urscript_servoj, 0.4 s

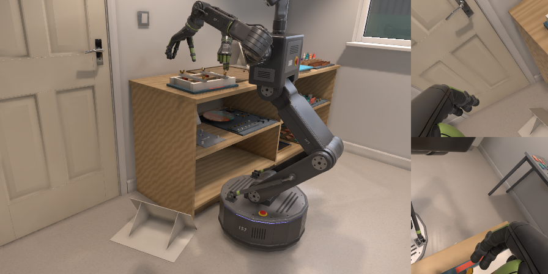R joints 91 45 -81 113 121 -73 -47, 348 -80 944, 0 0 -100, -40 92 0, 29, tips 16 25 124, 23 69 125, 6 68 125, -10 41 66, -21 39 59. L joints 67 121 -39 126 110 -72 14, 283 432 1057, 0 0 -100, -100 0 0, 96, tips 15 12 123, 21 -106 124, 4 -106 125, -13 -107 122, -28 -104 102. Torso joints 324. Base. Camera -586 1580 1254, 50 -78 -37, -83 -55 3
servoj([1.5966, 0.7921, -1.4079, 1.9733, 2.1204, -1.2751, -0.8200]) # right
rq_move(179) # right
set_thumb([0.016, 0.025, 0.124]) # right
set_index([0.023, 0.069, 0.125]) # right
set_middle([0.006, 0.068, 0.125]) # right
set_ring([-0.010, 0.041, 0.066]) # right
set_little([-0.021, 0.039, 0.059]) # right
servoj([1.1698, 2.1097, -0.6734, 2.1918, 1.9112, -1.2495, 0.2525]) # left
rq_move(0) # left
set_thumb([0.015, 0.012, 0.123]) # left
set_index([0.021, -0.106, 0.124]) # left
set_middle([0.004, -0.106, 0.125]) # left
set_ring([-0.013, -0.107, 0.122]) # left
set_little([-0.028, -0.104, 0.102]) # left
set_torso([0.324])
set_base([0.000, 0.000, 0.0000])

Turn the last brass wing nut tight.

servoj([1.6033, 0.6417, -1.4060, 1.8040, 2.2576, -1.5503, -1.2498]) # right
set_little([-0.021, 0.039, 0.060]) # right
servoj([1.1661, 2.1059, -0.6593, 2.1851, 1.9162, -1.2600, 0.2529]) # left
set_torso([0.321])
